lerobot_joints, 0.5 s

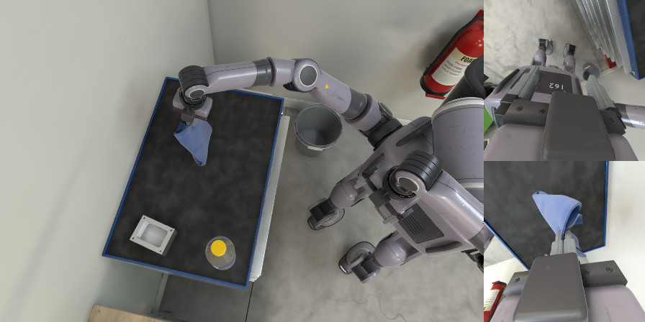R joints -45 142 31 37 126 -95 -55, 519 -533 204, 10 -12 -99, 64 -76 16, 5. L joints 152 -3 -98 71 -28 100 -105, 274 -55 293, 0 0 -100, 0 -100 0, 94. Torso joints 354. Camera 655 -55 1070, -20 -31 -93, -84 54 0
{"right_j1.pos": -44.7, "right_j2.pos": 142.3, "right_j3.pos": 30.9, "right_j4.pos": 37.2, "right_j5.pos": 125.9, "right_j6.pos": -95.2, "right_j7.pos": -55.2, "right_grip.pos": 6, "left_j1.pos": 151.7, "left_j2.pos": -3.4, "left_j3.pos": -98.4, "left_j4.pos": 70.6, "left_j5.pos": -27.9, "left_j6.pos": 100.2, "left_j7.pos": -104.9, "left_grip.pos": 100, "t1.pos": 353.8}

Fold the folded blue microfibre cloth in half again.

{"right_j1.pos": -37.4, "right_j2.pos": 133.0, "right_j3.pos": 28.0, "right_j4.pos": 50.3, "right_j5.pos": 122.9, "right_j6.pos": -94.1, "right_j7.pos": -53.2, "right_grip.pos": 0, "left_j1.pos": 151.7, "left_j2.pos": -3.4, "left_j3.pos": -98.4, "left_j4.pos": 70.6, "left_j5.pos": -27.9, "left_j6.pos": 100.2, "left_j7.pos": -104.9, "left_grip.pos": 100, "t1.pos": 353.8}
